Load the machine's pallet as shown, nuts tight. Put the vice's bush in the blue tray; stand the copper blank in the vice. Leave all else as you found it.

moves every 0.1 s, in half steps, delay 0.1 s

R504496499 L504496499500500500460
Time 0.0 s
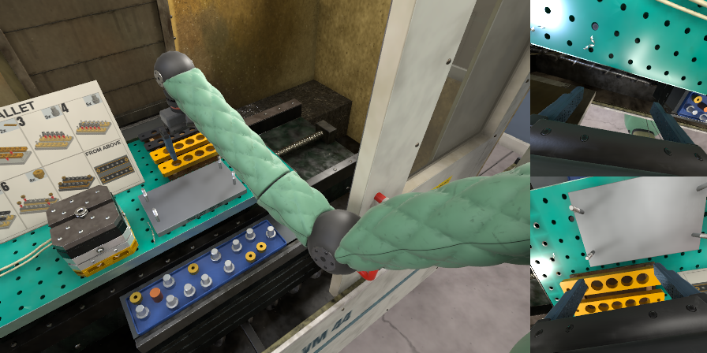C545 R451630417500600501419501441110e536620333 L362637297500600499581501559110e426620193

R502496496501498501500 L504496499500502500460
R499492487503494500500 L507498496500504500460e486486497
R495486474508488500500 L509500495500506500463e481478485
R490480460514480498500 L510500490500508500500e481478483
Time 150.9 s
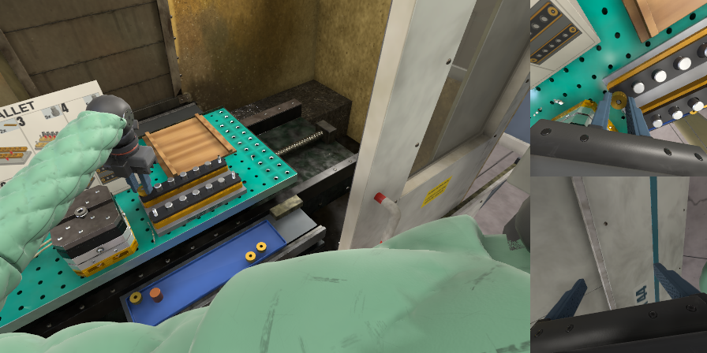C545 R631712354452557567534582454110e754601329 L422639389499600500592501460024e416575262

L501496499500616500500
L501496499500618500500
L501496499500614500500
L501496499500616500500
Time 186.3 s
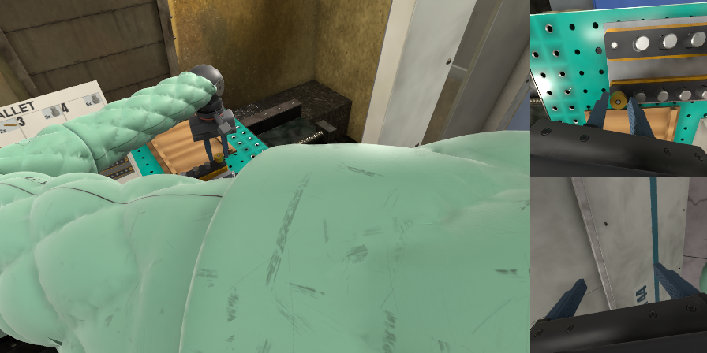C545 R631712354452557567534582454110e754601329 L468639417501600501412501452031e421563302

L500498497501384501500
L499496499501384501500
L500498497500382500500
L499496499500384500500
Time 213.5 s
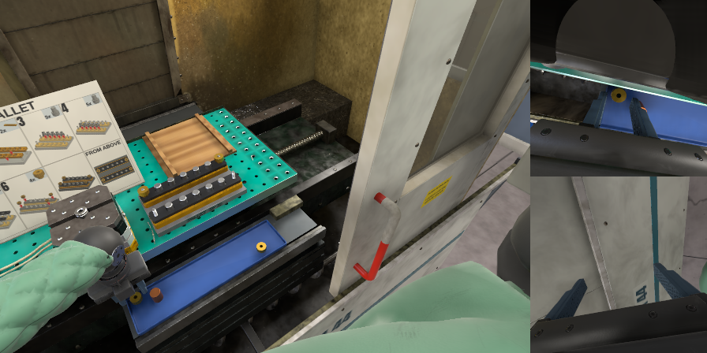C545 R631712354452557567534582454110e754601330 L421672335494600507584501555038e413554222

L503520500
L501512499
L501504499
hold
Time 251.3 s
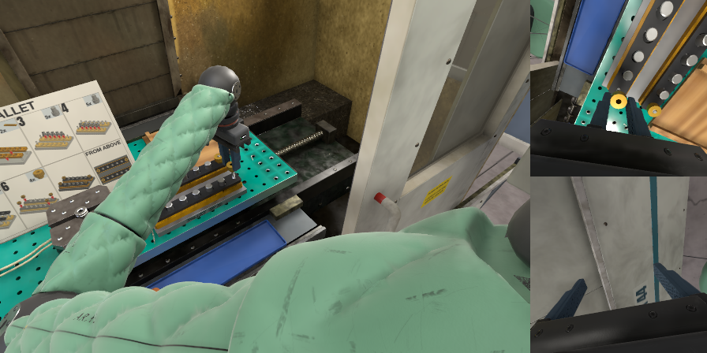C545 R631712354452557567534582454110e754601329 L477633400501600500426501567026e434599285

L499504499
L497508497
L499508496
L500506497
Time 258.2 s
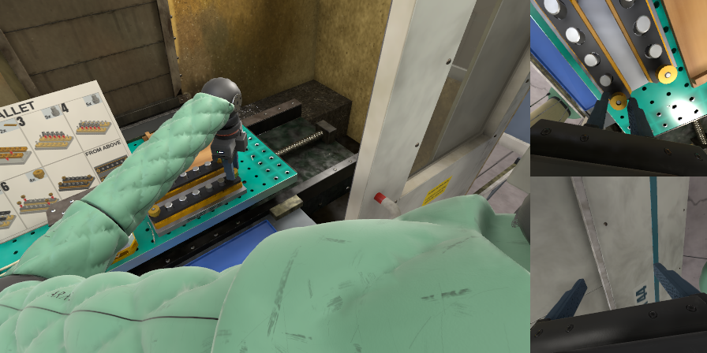C545 R631712354452557567534582454110e754601329 L477639401501600499500501600031e430593285

L499498499500384503500
L500498497499390501500
L500498497500430500500e520524500
hold
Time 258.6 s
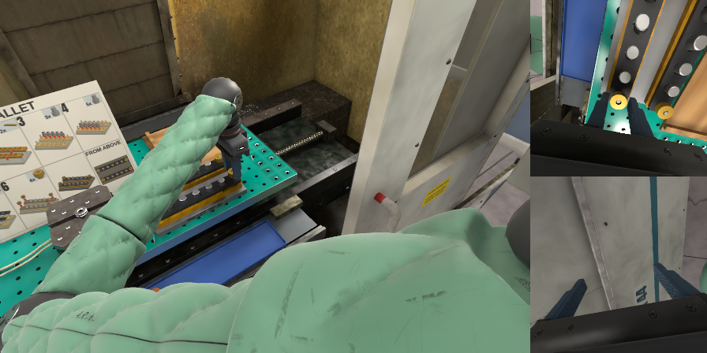C545 R631712354452557567534582454110e754601330 L477639400502600499429502571031e435601284

hold
L500498497501500501469
hold
hold
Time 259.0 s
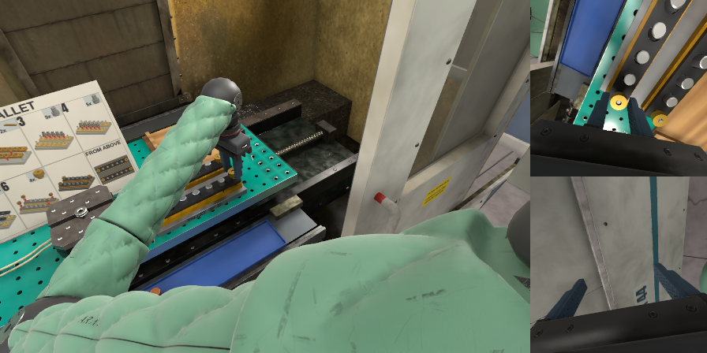C545 R631712354452557567534582454110e754601329 L477639400501600500426501567031e435600284

hold
hold
hold
L500496497500548500500
L500496497500594500500
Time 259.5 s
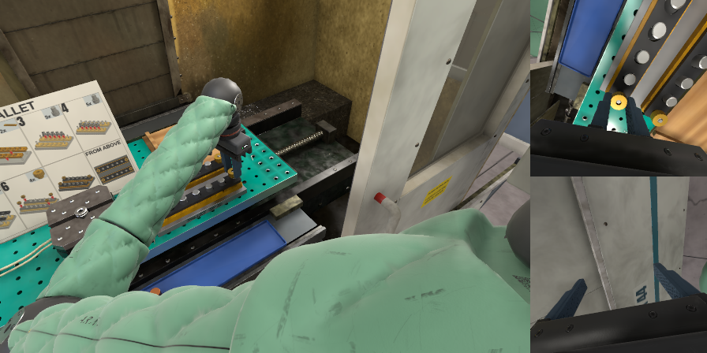C545 R631712354452557567534582454110e754601329 L477639400501600500427501569024e434599284

L499496496500616500500
L499496496500616500500e471454513
L497496497500614500500
L499496499500616500500
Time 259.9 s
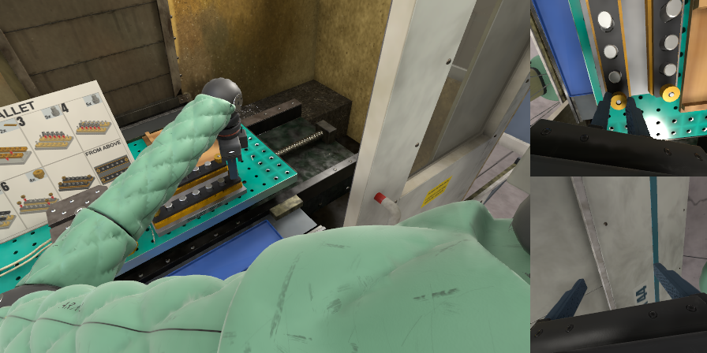C545 R631712354452557567534582454110e754601329 L477639401501600499501501600024e428590285

L499496499500616500500e481458515
L499496499500616500500
L499496499500616500500
L499496499500614500500
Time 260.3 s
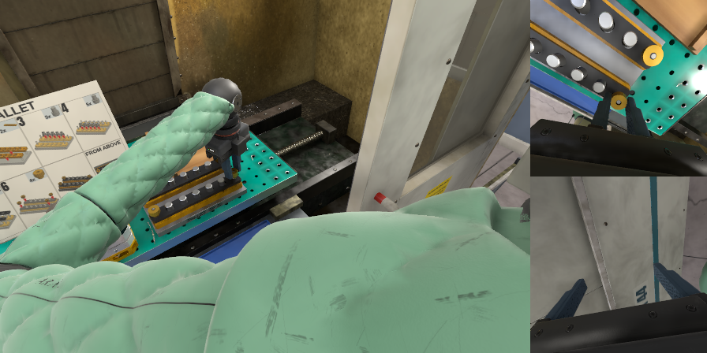C545 R631712354452557567534582454110e754601329 L477639402500600499574501567024e424582287

L499496499501618501500e484462515
L499496499501616501500
L499496499500616500500
L499496499500618500500
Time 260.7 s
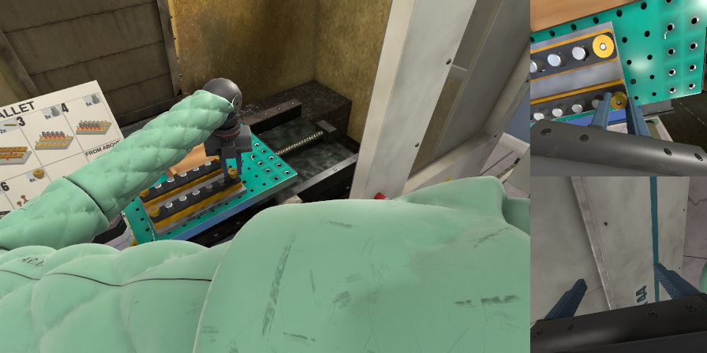C545 R631712354452557567534582454110e754601329 L478639402499600499599501489024e421575289

L500496500501616501500
L500496500501616501500e490466515
L500496500500618500500
L500496500500618500500
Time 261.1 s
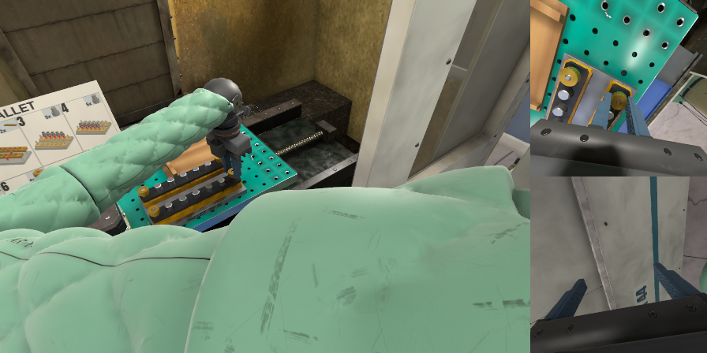C545 R631712354452557567534582454110e754601330 L479639402499600500568501426024e420570290

L500496500503614500500
L500496500501616499500
L499494499500616500500e494470514
L501494499501618499500
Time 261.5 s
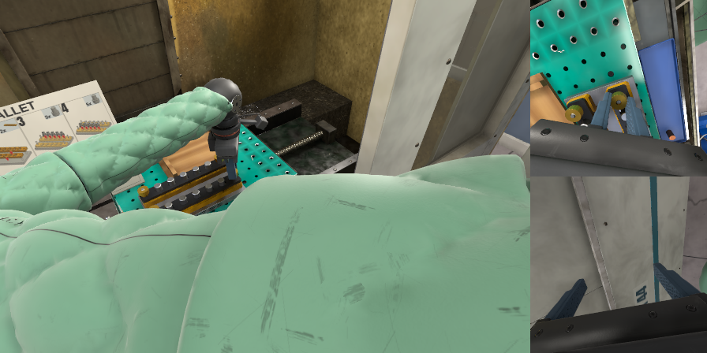C545 R631712354452557567534582454110e754601329 L479639401500600501480500402024e418563293

L500494500500618500500
L500494500500614500500
L499494499501616499500e495472513
L500494497501616499500
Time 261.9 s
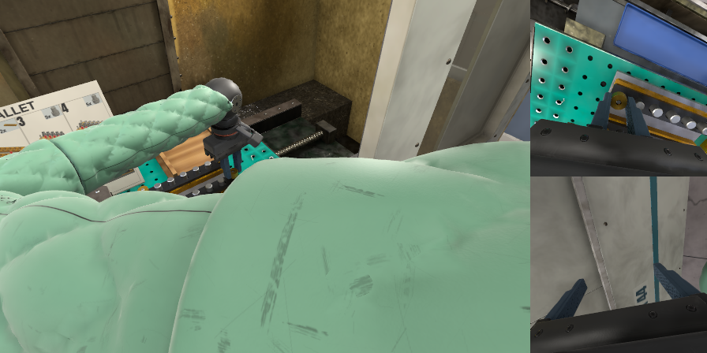C545 R631712354452557567534582454110e754601329 L479639400500600501413501450024e416558295

L500494497500616500500
L500494497500608500514
L500494497501568499507
L500494497501526499500
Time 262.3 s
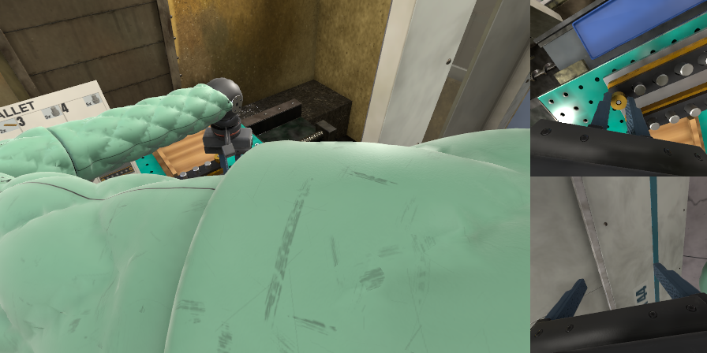C545 R631712354452557567534582454110e754601329 L478639400501600500403501525026e416554296

hold
L500498497500500500500
hold
L499498499500492500500
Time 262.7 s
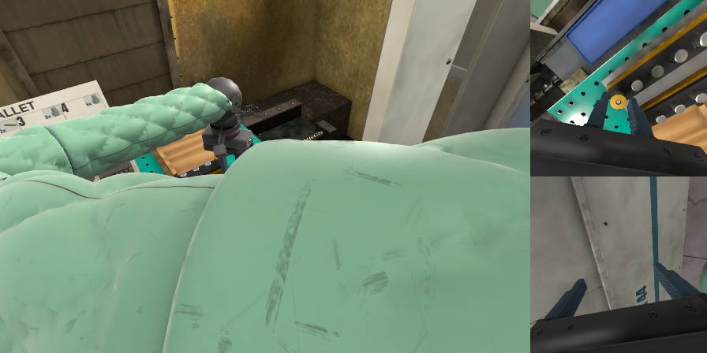C545 R631712354452557567534582454110e754601329 L478639400501600501405501530031e416554296

L499498499500454500500e503506503
L500498497500412500500
L500498497500390500500
L500500497500382500500
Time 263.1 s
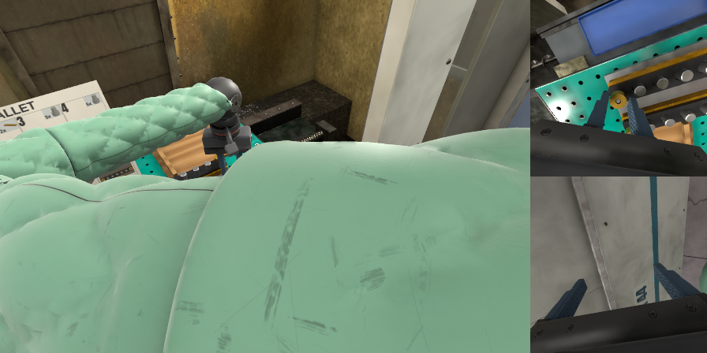C545 R631712354452557567534582454110e754601329 L478639400501600501401501489031e416555295

L500498497500382500500e507524499
L500498497500382500500
L501496499500384500500
L500500497500386500500
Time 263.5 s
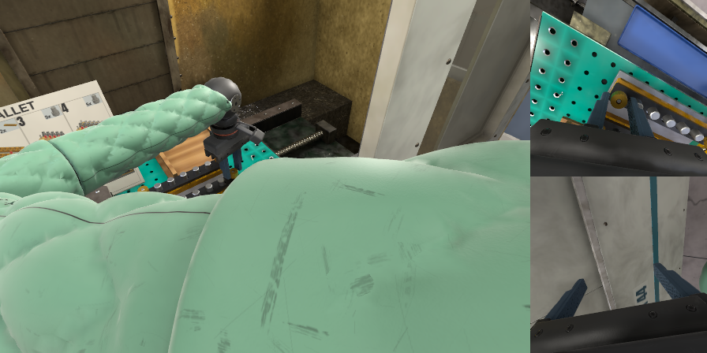C545 R631712354452557567534582454110e754601329 L479639401500600501451501413031e417562293

L500498497500384500500e508524500
L500498497500384500500
L500496497500386500500
L502498496500386500500
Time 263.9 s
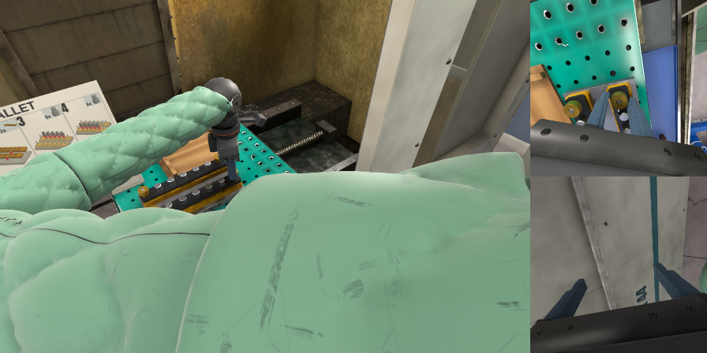C545 R631712354452557567534582454110e754601329 L479639402499600501521501402031e418565292

L500498497499384501500
L500498497500384500500e511528500
L500496497500384500500
L500498497500384500500
